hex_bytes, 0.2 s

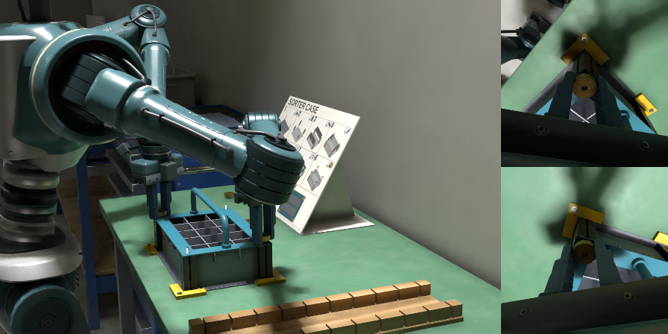R 13 439 1295, 0 100 0, -64 0 -77, 25. L -208 441 1472, 0 100 0, 63 0 78, 25. Base. Camera 529, -1 23 97, 100 3 0

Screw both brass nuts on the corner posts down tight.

8048028048047FDC7CA958008008007FF802C30A95800800800
